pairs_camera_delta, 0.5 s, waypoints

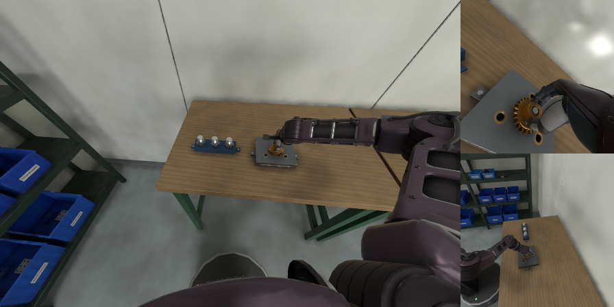R 199 -30 652, 0 63 78, 21 -76 62, 25, tips 13 20 104, 20 57 105, 6 57 105, -9 36 47, -18 35 43. Base. Head -8 51. Camera 552, 0 -63 -78

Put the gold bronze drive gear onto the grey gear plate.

position x=+0 y=+4 z=+5 rotation rx=+0.1 ry=+0.0 rz=+0.1 grip=-15 thumb thumb_x=+1 thumb_y=+22 thumb_z=-7 index index_x=-1 index_y=-11 index_z=-3 middle middle_x=+0 middle_y=-9 middle_z=-4 ring ring_x=+0 ring_y=+0 ring_z=+0 little little_x=+0 little_y=+0 little_z=+0 | base forward=+0 left=+0 turn_left=+0.0
